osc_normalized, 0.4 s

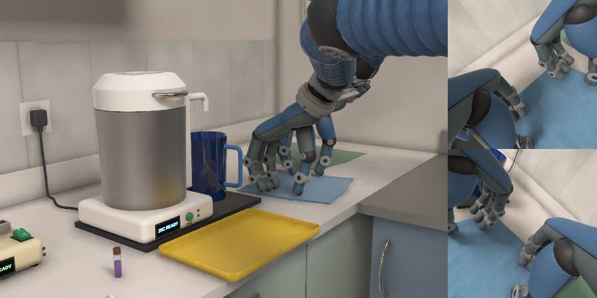R 808 -473 33, 0 0 -100, 90 44 0, 46, tips 26 39 198, 37 111 199, 7 110 199, -22 111 194. L 768 -299 32, 0 0 -100, -100 3 0, 46, tips 26 -39 198, 37 -110 200, 7 -111 199, -22 -111 194. Camera 144 712 371, 61 -76 -21, -78 -63 -1

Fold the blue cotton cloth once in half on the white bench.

[-0.002, 0.002, -0.016, 0.000, 0.000, 0.000, 0.40, 0.000, 0.000, 0.000, 0.000, 0.000, 0.000, 0.000, 0.000, 0.000, 0.000, 0.000, 0.000, -0.002, 0.004, -0.013, 0.000, 0.000, 0.000, 0.40, 0.000, 0.000, 0.000, 0.000, 0.000, 0.000, 0.000, 0.000, 0.000, 0.000, 0.000, 0.000]
